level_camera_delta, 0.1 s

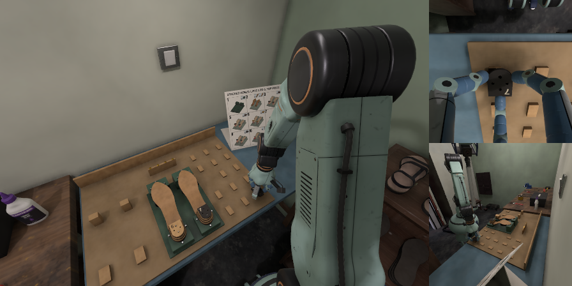R 177 637 405, 0 100 -1, -100 0 -2, 38, tips 0 -28 146, 23 13 146, -23 13 146. Base. Camera 676, 0 68 73, 100 0 0

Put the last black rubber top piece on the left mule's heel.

R476473487500500500485t500507498i490494496m509495497 B500500500
